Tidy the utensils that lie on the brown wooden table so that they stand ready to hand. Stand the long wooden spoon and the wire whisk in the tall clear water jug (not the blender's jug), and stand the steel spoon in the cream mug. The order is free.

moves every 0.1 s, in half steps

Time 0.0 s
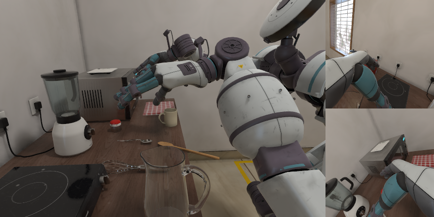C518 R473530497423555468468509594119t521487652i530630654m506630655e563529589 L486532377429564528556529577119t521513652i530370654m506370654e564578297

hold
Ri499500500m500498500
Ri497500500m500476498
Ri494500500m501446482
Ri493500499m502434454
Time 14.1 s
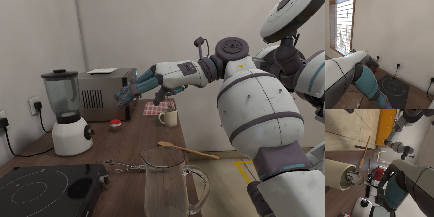C518 R503567525417541463538495408000t524545634i528565635m509556581e639534610 L486532377429564528556529577119t521513652i530370654m506370654e564578297

R497576502
R498570501501500497500
R500554500
R500538500
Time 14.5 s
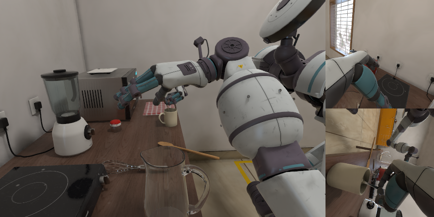C518 R503580526417542463538494408000t524545634i528565635m509556581e637535610 L486532377429564528556529577119t521513652i530370654m506370654e564578297

R502530499
R500520500
hold
R500504500
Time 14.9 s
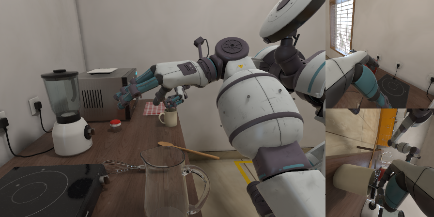C518 R503583525417542463538494408000t524545634i528565635m509556581e636535610 L486532377429564528556529577119t521513652i530370654m506370654e564578297

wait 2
R500498500t501503498
R500496500t500501499i500499500
R500496500t500499500i500501500
hold
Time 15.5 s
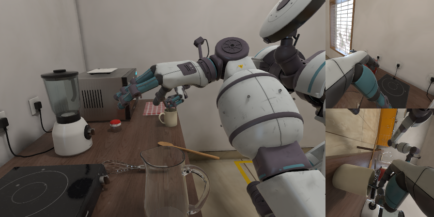C518 R503583525417542463538494408000t524544634i528565636m509556581e636535610 L486532377429564528556529577119t521513652i530370654m506370654e564578297

Rt500499500i500502500
Rt500498500
Rt500496500i499503500
Rt500499500i500502500m500499502
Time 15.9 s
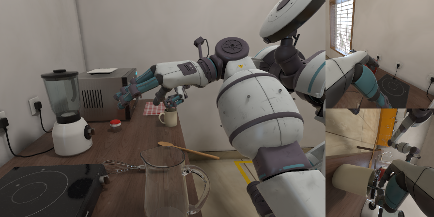C518 R503583525417542463538494408000t524543634i528567636m509556581e636535610 L486532377429564528556529577119t521513652i530370654m506370654e564578297

R512492507t500498500i499506500m500499505 L499490488
R528482512t500495500i499508500m500500507 L500478471
R548470521t500492500i499510500m500500507 L503460444e536474464
R560460524t500490500i499511500m500500506e578504493 L508448419e553464449
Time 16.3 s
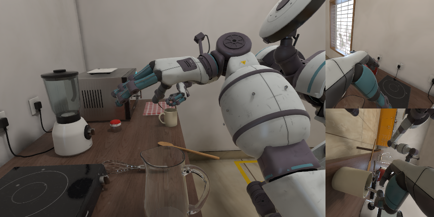C518 R507580528417542463538494408008t524537634i527577635m509555588e643534610 L485529372429564528556529577119t521514652i530370654m506370654e567575293

R568452521503496501500t500490501i499510499m500500504 L510444401e572462439
R572450514510492500500t500494500i499506500m500500503 L510452394e585466440
R565458492517484500500t500499499i499503500 L511458388e599468439
R550472471523478499500 L513466384e607470444
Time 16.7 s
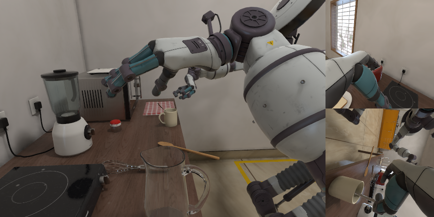C518 R521571530419544462543500410022t524528634i525586635m509554592e658534608 L487518352429564528557529577119t521514652i530370654m506370654e583568281

R532486454527472496500 L514472382e609478450
R519496446529470497500 L513478384e589506471
R513502440530470499500 L513484384e571530488
R512502436530472499500 L515490383e556546500
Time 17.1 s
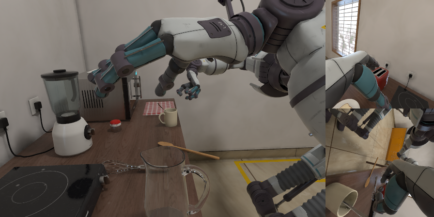C518 R527569520427553456559517421021t524529633i525587635m509554593e650533609 L490514328429564529557529577119t521514652i530370654m506370654e601568274

R512502436529472497500 L517494384
R513500438531472496500 L518496391
R511502439532470497500 L512498412
R511502439530470499500 L507500439
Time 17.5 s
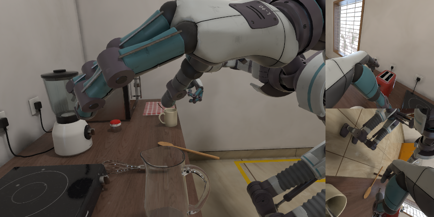C518 R530570509435562456571529436021t524529633i525587635m509555593e632532611 L493513308429564529557528577119t521514652i530370654m506370654e608577276

R511504439529472497500 L505498468
R514504439529472497500
R514506439530472499500 L501500497
R513508440530472499500
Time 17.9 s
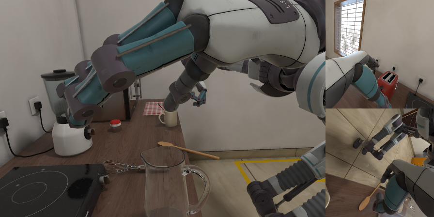C518 R533572496446573458583540462021t524529633i525587635m509555593e610532609 L493512302428564528556529577119t521514652i530370654m506370654e609579276

R511508439530472499500e374486468
R513510438530472499500
R514512439530472499500
R514514439529472497500
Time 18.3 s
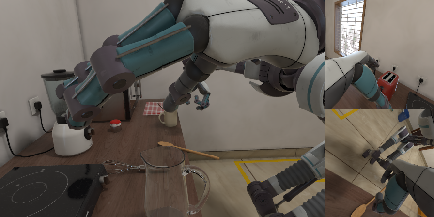C518 R536574486453580463588545485021t524529633i525587635m509555593e585529601 L493512302428564528556529578119t521514652i530370654m506370654e609579276

R514516442529472497500
R514518442530472499500e374478419
R514520442530472499500e379474411 L500500500
R513520440530472499500
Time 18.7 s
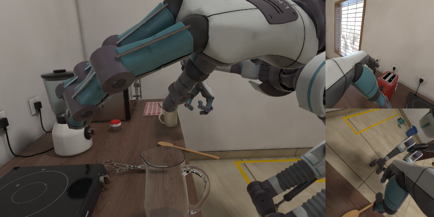C518 R538577475460587472589544512021t524529633i525587635m509555593e560525586 L493512302428564528556529578119t521514652i530370654m506370654e609579276

R514522442530472499500
R514522442529472500500
R515526444529472500500
R515526444530472499500
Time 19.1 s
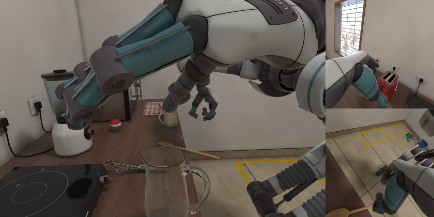C518 R541583462466593485584537540021t524529633i525587635m509555593e538523565 L493512302428564528556529578119t521514652i530370654m506370654e609579276

R513528445530472499500e419484374
R513530445529472500500e430474369
R514532447529472500500e441450361
R514532447530472499500e452426351
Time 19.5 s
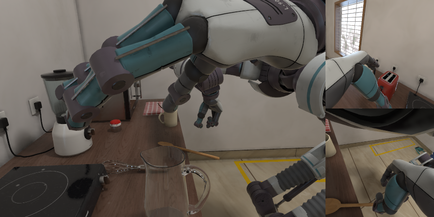C518 R544589452468595499574525563021t524529633i525587635m509555593e523517538 L493513302428564528556529578119t521514652i530370654m506370654e609579276

R514532447530472499500e463428346
R514532447529472500500e473436344
R515536448529474500500e478464350
R511530452526476499500e486488362
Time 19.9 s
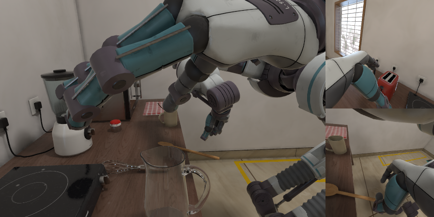C518 R547595442468594513560510579021t524529633i525587635m509555593e517505507 L493512302428564528556529578119t521514652i530370654m506370654e609578276

R513528462521480498500e489510396
R509518474514484500500
R505510487
R501504494503496501500 L501498502
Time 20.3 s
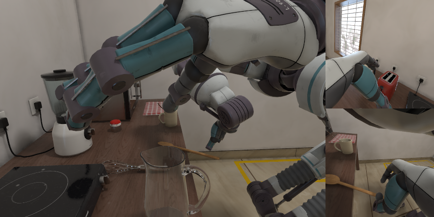C518 R548599437467592520551500586021t524529633i525587635m509555593e515507491 L493513302428564528556529578119t521514652i530370654m506370654e609579276

hold
hold
hold
R497522502
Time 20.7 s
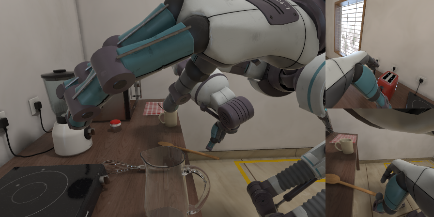C518 R548600436467592520551500586021t524529633i525587635m509555593e515507490 L493512302428564528556529578119t521514652i530370654m506370654e609579276

R493548505 L500500500
R493566505
R497566502
R500554500
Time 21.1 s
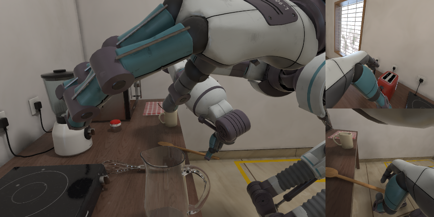C518 R547612437467592520551499586021t524529633i525587635m509555593e514514489 L493513302428564528556529578119t521514652i530370654m506370654e609579276

R503538501
R500518500
hold
hold
hold
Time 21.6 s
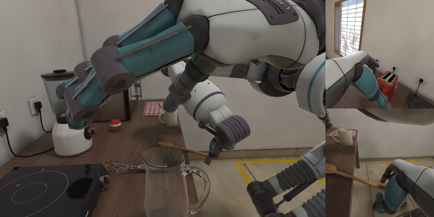C518 R547616437467592520551500586021t524529633i525587635m509555593e513518488 L493512302428564528556529578119t521514652i530370654m506370654e609579276

Rt500503500i500496500
R498500501t500505500i501495500
Ri501495500
Ri501495500
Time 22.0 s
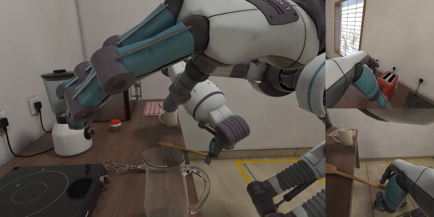C518 R547616437467592520551500586014t524534633i526581635m509555593e513518488 L493512302428564528556529578119t521514652i530370654m506370654e609579276

Rt500502500i500495500
Rt500502500i500495500
Rt500503500i501495500
Rt500503500i501495500
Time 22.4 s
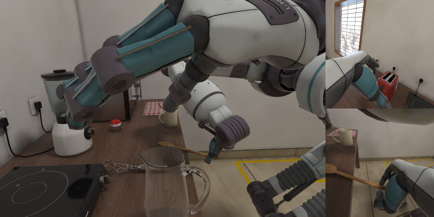C518 R547616437467592520551500586008t524537633i527575635m509555593e513518488 L493512302428564528556529578119t521514652i530370654m506370654e609579276

Rt500503500i501495500
Rt500503500i500495500
Rt500504500i500495500
Rt500504500i501495500
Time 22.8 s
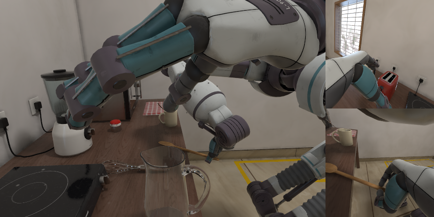C518 R547616437467592520551500586001t524540633i527570636m509555593e513518488 L493512302428564528556529578119t521514652i530370654m506370654e609579276

Rt500500499i500499500
Rt500502499i500498498m500500498
Rt500503498i500497497m500499496
hold
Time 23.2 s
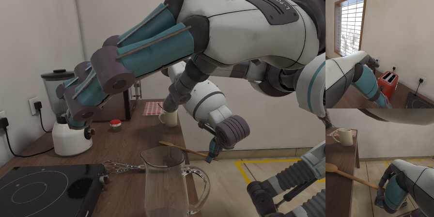C518 R547616437467592520551500586000t524541633i527568635m509554590e513518488 L493512302428564528556529578119t521514652i530370654m506370654e609579276

Rt501505499i501496499m500500496
Rm500500496
Rt500504499m500500496
Rm500500496
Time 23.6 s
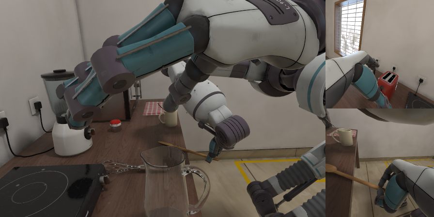C518 R547616437467592520551500586000t524542633i528568636m509554585e513518488 L493512302428564528556529578119t521514652i530370654m506370654e609579276

Rm500500496
R500492500498500497500
R498478501494500492500i500496498m500500497
R496456501490502485500e504472545
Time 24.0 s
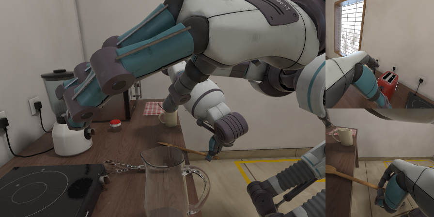C518 R547613437470594518551500586000t524542633i527568636m509554581e513517491 L493513302428564528556529578119t521514652i530370654m506370654e609579277

R490438500487502477500m500501498
R484422499482504471500
R479414497479506466500e513472593
R473410499478508464500e522450585
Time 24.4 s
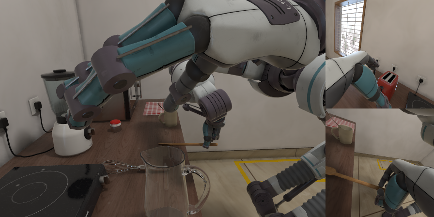C518 R545598436490599506554500584000t524542633i527568636m509555579e515511506 L493513302428564528556529578119t521514652i530370654m506370654e609579276

R469412497478508464500e524448578
R463412496476510465500
R462422497476514465500
R452424501476516468500
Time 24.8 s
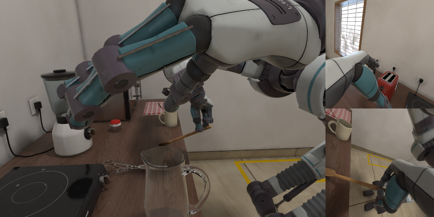C518 R539580435513599490560500580000t524542633i527568636m509555579e520505522 L493512302428564528556529578119t521514652i530370654m506370654e609579276

R449432503476516468500
R450436505476516468500e514518556
R450440508475518471500
R449446513475520474500
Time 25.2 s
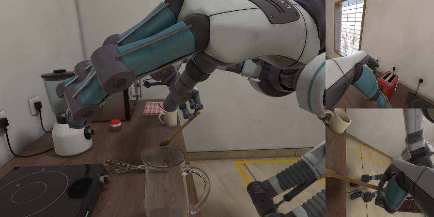C518 R530567436530591471569500572000t524542633i527568636m509555579e523508533 L493512302428564528556529578119t521514652i530370654m506370654e609579276

R448452519473522475500
R449456521473524475500
R452460526471524476500
R455466530473524478500
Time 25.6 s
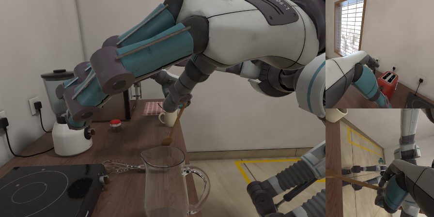C518 R521558439538579452579500562000t524542633i527568636m509555579e526515544 L493513302428564528556529578119t521514652i530370654m506370654e609579276

R456472535472526480500e528532563
R461476539473528482500e534528564
R467480544472528483500e539534571
R474478544471528486500e543532570
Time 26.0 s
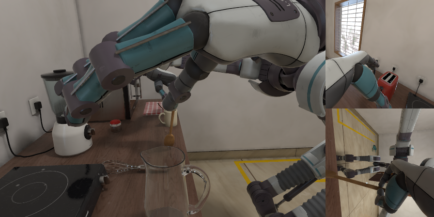C518 R513552446535561429590501544000t524542633i527568636m509555579e533520557 L493512302428564528556529578119t521514652i530370654m506370654e609579277

R478482542471530486500e546540570
R478452517474530491500e538520552
R484428487481528494500e521508527
R491402455489526495500e505482504
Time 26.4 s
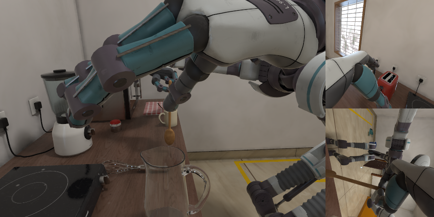C518 R508540447522547415597500525000t524542633i527568636m509555579e540525567 L493512303428564528556529578119t521514652i530370654m506370654e609579276

R494392441493524497500
R496394437497522499500
R494394438496522501500
R496396437497522499500e493448478 Le500498500
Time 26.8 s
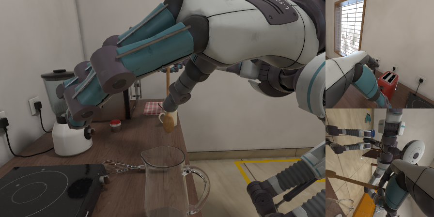C518 R507519435509545411599500510000t524542633i527568636m509555579e539517564 L493512302428564528556529578119t521514652i530370654m506370654e609579276

R495396436497522499500e493446476
R495398429496522501500e490442468
R493404422496520501500e490444464
R493416412496518501500
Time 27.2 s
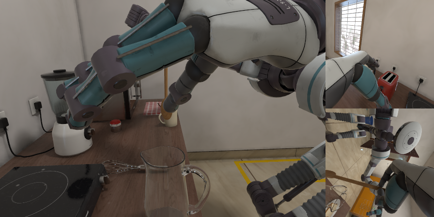C518 R505501422498544410600500498000t524542633i527568636m509555579e536506558 L493512302428564528556529578119t521514652i530370654m506370654e609579276

R491430402497518499500
R490446390497516499500
R490462383497512499500e471460423
R491478378498508501500t502504499m500501499e470464414
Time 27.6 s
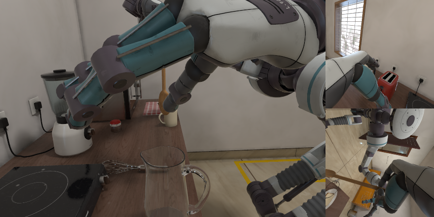C518 R502489399489543410599499487000t524542633i527568636m509555579e531497544 L493512302428564528556529578119t521514652i530370654m506370654e609579276

R490494376498506501500e471472411
R490504376498506501500
R490508376498506501500
R490510379
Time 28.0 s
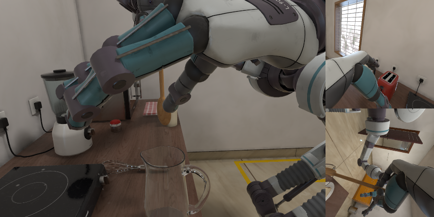C518 R500488374486543411599500484000t525542633i527568636m509556579e525492525 L493513302428564528556529578119t521514652i530370654m506370654e609579276

R491512380498504501500
R492510399
R494508427
R496506459
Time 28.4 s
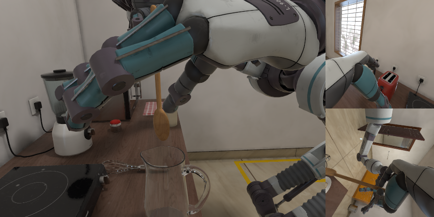C518 R498490356485542411599499483000t525542633i527568636m509556579e521491507 L493513302428564528556529578119t521514652i530370654m506370654e609579276

hold
hold
R500500500500502500500
hold
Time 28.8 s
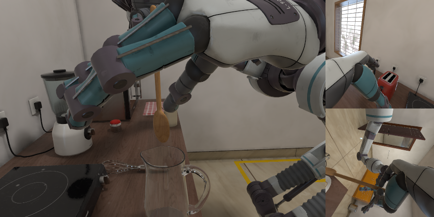C518 R498490355484542411598500482000t525542633i527568636m509556579e521491505 L493512302428564528556529578119t521514652i530370654m506370654e609579276

hold
R503522501e500502507
R504544502
R504572502
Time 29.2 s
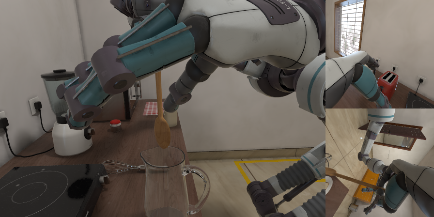C518 R499495355484542411598500482000t525542633i527568636m509556579e520492507 L493512302428564528556529578119t521514652i530370654m506370654e609579276

R501586502
R501598502
R500598500
R498598501
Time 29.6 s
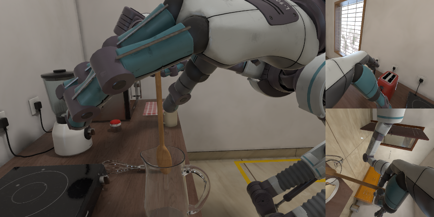C518 R499512355484542411598500482000t525542633i527568636m509556579e518502510 L493513302428564528556529578119t521514652i530370654m506370654e609579276

R496598501
R492598503e490550507
R489598502e491552504
R488590503501500497500e492548503
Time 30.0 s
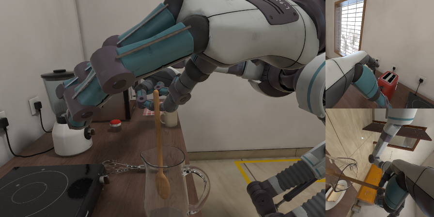C518 R497534356484542411598499482000t525542633i527568636m509556579e516513511 L493512302428564528556529578119t521514652i530370654m506370654e609579276

R489584502499500496500
R487564502499500496500
R485548503500500493500
R478528503499500491500
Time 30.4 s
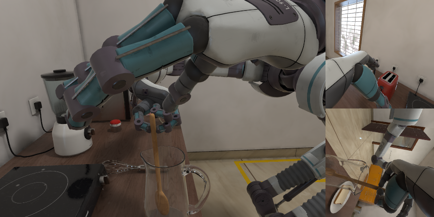C518 R494546356486542410598495482000t525542633i527568636m509556579e514523512 L493512302428564528556529578119t521514652i530370654m506370654e609579276

R473522504499500488500
R472510505499500488500
R475506505498500489500
R483502504498502494500
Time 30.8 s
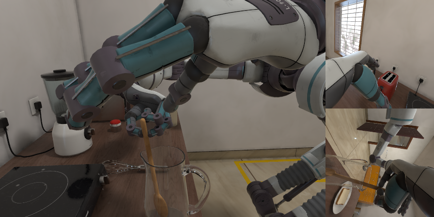C518 R489548357489541410598487483000t525542633i527568636m509556579e514528510 L493513302428564528556529578119t521514652i530370654m506370654e609579276

Rt500504498i501495497
hold
R500500500500500500500
hold
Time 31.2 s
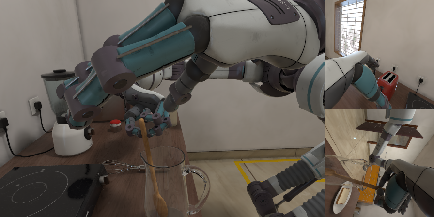C518 R489548357489542410598487482000t525542633i527568636m509556579e514529510 L493512302428564528556529578119t521514652i530370654m506370654e609579276

R500504500t500502499i501498499
R500510500t500501500i500500501
R500512500t500499500i500501500
hold
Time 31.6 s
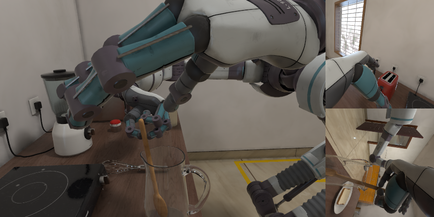C518 R489550357489542410598487482000t525541633i527569636m509556579e514530510 L493512302428564528556529578119t521514652i530370654m506370654e609579276

Rt501498500i500501499
Rt500498500i499502500
Rt500495500i499507500m500499503
Rt499492501i498511500m500500507
